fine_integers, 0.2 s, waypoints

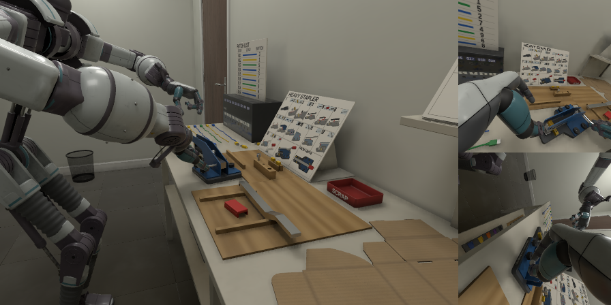R 574 -243 63, 67 27 -70, -36 93 1, 2, tips 22 43 153, 24 74 155, 9 56 78. L 545 83 191, 11 -69 -71, -99 -16 0, 34, tips 21 -20 153, 21 -95 154, 9 -55 93. Camera 534 -1143 385, 14 95 -30, 99 -14 0
57401,-24300,6313,-4295,23096,1972,167,2191,4315,15333,2399,7418,15495,853,5627,7831,54525,8269,19111,19258,-16309,7898,3428,2112,-2028,15327,2137,-9533,15448,865,-5458,9308

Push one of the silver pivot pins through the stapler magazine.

57712,-24246,6214,-4293,23094,1965,0,2247,5141,15123,2514,6628,15276,852,5628,7819,54533,8246,19090,19253,-16314,7903,3453,2122,-2002,15328,2079,-9583,15445,861,-5453,9312
